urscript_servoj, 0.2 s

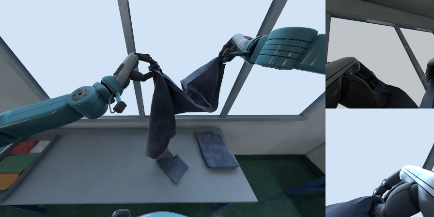R joints 120 57 -103 119 35 -66 97, 552 -237 886, 66 12 -74, 74 -26 62, 0, tips 15 41 124, 24 53 125, 4 52 124. L joints 73 49 -71 128 163 33 -65, 465 25 875, 53 -78 -33, -47 5 -88, 0, tips 15 -42 122, 19 -56 125, 4 -55 124. Torso joints 746. Base. Head 0 40. Camera 95 0 1013, 77 0 -64, 0 -100 0
servoj([2.0938, 0.9884, -1.7937, 2.0802, 0.6167, -1.1594, 1.6863]) # right
rq_move(255) # right
set_thumb([0.015, 0.041, 0.124]) # right
set_index([0.024, 0.053, 0.125]) # right
set_middle([0.004, 0.052, 0.124]) # right
servoj([1.2681, 0.8573, -1.2470, 2.2328, 2.8381, 0.5797, -1.1417]) # left
rq_move(255) # left
set_thumb([0.015, -0.042, 0.122]) # left
set_index([0.019, -0.056, 0.125]) # left
set_middle([0.004, -0.055, 0.124]) # left
set_torso([0.746])
set_base([0.000, 0.000, 0.0000])
set_head([-0.0004, 0.6984])

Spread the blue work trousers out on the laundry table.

servoj([2.0941, 1.0157, -1.8204, 2.0968, 0.6162, -1.1174, 1.6817]) # right
set_thumb([0.018, 0.066, 0.112]) # right
set_index([0.020, 0.038, 0.117]) # right
set_middle([0.005, 0.045, 0.120]) # right
servoj([1.6236, 0.9139, -1.5452, 2.2478, 2.8602, 0.6359, -0.8654]) # left
set_thumb([0.019, -0.063, 0.112]) # left
set_index([0.020, -0.039, 0.117]) # left
set_middle([0.004, -0.049, 0.121]) # left
set_base([0.000, 0.000, 0.0001])
